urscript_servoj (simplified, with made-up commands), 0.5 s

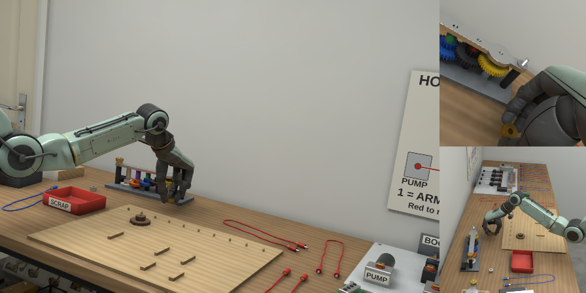R joints 24 36 75 10 -75 -17, 755 -237 45, 0 0 -100, 99 -11 0, 17, tips 20 37 148, 31 74 149, 8 73 149, -13 49 72. Torso joints 641. Base. Camera -389 -1023 439, 86 48 -17, 50 -86 12
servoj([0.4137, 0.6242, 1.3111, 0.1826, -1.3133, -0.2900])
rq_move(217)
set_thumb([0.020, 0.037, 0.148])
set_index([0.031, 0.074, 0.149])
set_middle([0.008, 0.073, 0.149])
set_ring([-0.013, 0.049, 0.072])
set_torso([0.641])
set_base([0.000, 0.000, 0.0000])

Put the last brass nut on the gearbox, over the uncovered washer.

servoj([0.4079, 0.8668, 1.0953, 0.3398, -1.4080, -0.5348])
rq_move(250)
set_thumb([0.021, 0.048, 0.145])
set_index([0.030, 0.068, 0.148])
set_middle([0.007, 0.068, 0.147])
set_ring([-0.013, 0.051, 0.068])
set_base([0.000, 0.000, -0.0001])
